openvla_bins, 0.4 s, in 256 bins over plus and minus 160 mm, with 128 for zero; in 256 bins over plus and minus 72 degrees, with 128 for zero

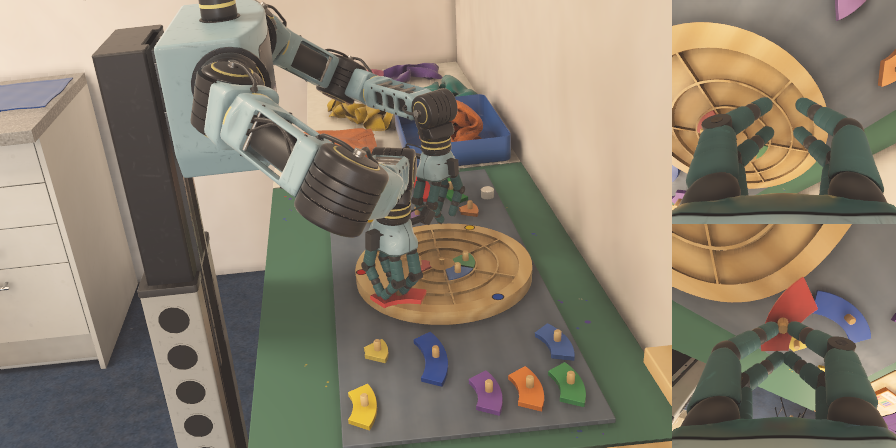R 94 109 1333, 2 89 45, 62 34 -70, 7, tips 19 -13 131, 19 11 131, -19 6 129, -19 -7 129. L 212 -26 1602, 10 89 44, 70 -38 60, 23, tips 19 19 131, 19 -20 131, -19 -19 131, -19 19 131. Base. Camera 812, -10 -89 -45

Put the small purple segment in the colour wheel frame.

139 102 180 128 65 100 0 128 128 128 128 128 128 128 128 128 128 127 128 121 108 178 128 127 127 52 128 128 128 128 128 128 128 128 128 128 128 128 128 128 128
